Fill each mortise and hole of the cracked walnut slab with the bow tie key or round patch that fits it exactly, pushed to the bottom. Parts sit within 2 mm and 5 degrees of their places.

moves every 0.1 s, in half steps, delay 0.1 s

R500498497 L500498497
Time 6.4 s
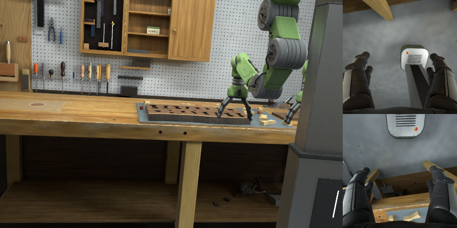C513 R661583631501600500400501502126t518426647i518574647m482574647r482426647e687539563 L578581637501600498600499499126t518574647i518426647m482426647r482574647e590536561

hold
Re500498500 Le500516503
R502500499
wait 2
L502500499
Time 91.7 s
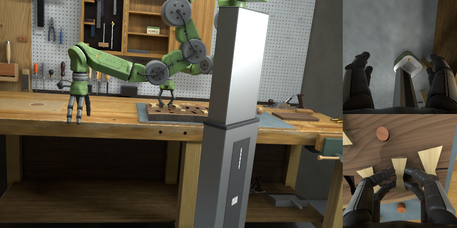C513 R497595736502600500400502501015t518484646i518515646m482516646r482484646e550528683 L409582577502600501501499600126t518574647i518426647m482426647r482574647e485535591

R503504500t500502499i500497499m500497499r500503499
Rt500499500i500501500m500501500r500499500
Rt500499500i500501500m500501500r500499500
Rt500498500i500502500m500502500r500498500
Rt500498500i500502500m500502500r500498500
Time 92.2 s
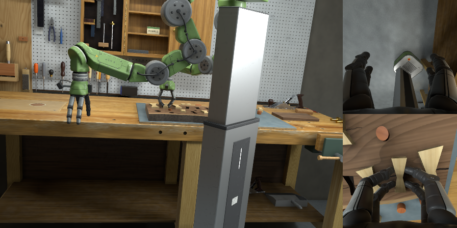C513 R497595737502600500400502501019t518483646i518517646m482518646r482483646e550529683 L409582577502600501501499600126t518574647i518426647m482426647r482574647e485535591

Rt500494500i500506500m500505500r500494500
Ri500507500m500506500r500493500
Rt500495500i500507500m500507500r500493500
Ri500505501m500506501
R502492499t500499500i500504501r500497501e500504500
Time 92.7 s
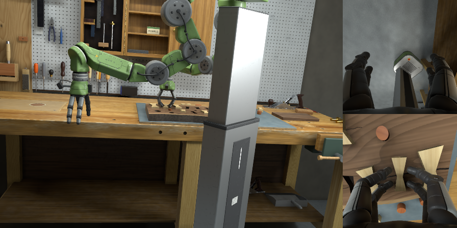C513 R497595737502600500400502501033t518476646i518524646m482525646r482475646e550529683 L409582577502600501501499600126t518574647i518426647m482426647r482574647e485535591

R502484499t500501500i500500501m500499500r500501500e500502500
R500476500t500505499i500493498m500492498r500508498
R501472502t500506498i500490497m500489497r500510497
R504474505500506500500t500501501i500498501m500498501r500502501
R508478509500512500500t500500501i500499501m500500501r500500501
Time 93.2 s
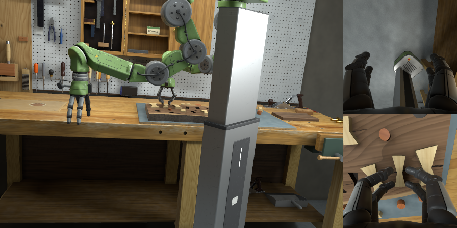C513 R497590737502600500400502502023t518480645i518519645m482518645r482481645e550527683 L409582577502600501501499600126t518574647i518426647m482426647r482574647e485535591

R513482518500524500500t500498502i500503502m500503502r500497502
R519488526500536500500t500499500
R526492533500550500500i500501500
R529496541500560500500
R531498542500562500500
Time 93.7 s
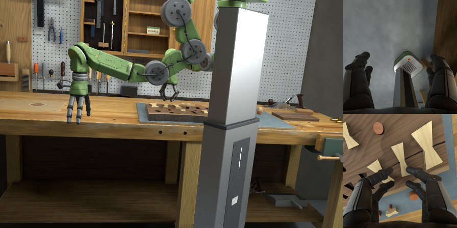C513 R502587744502600500408502540027t518478646i518521647m482521647r482479647e550525686 L409582577502600501501499600126t518574647i518426647m482426647r482574647e485535591

R529498543502562499500
R528498542502562499500
R529498541500562500500
R531498542501562502500
R531500545503564500500
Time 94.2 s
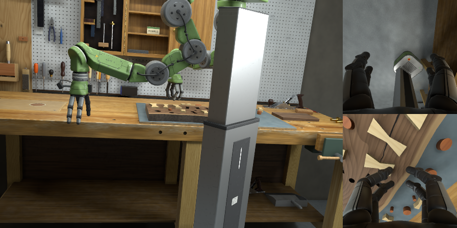C513 R509587756501600499446502584027t518478646i518521646m482521647r482479647e550522693 L409582578502600501501499600126t518574647i518426647m482426647r482574647e485535591

R531500542502564499500
R531498542500562500500
R529498543500562500500
R528498542502562499500
R529498541503562500500
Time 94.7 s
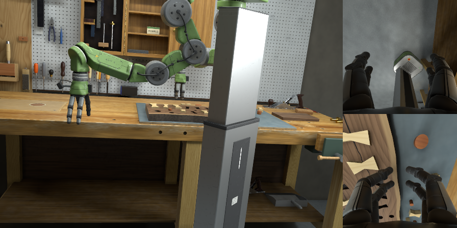C513 R516587769501600498503502600027t518478646i518521646m482521647r482479647e550518701 L409582578502600501501499600126t518574647i518426647m482426647r482574647e485535591

R529498541503562500500
R529498541500562500500
R528498542500562500500
R529502543502562499500
R528508542503562500500
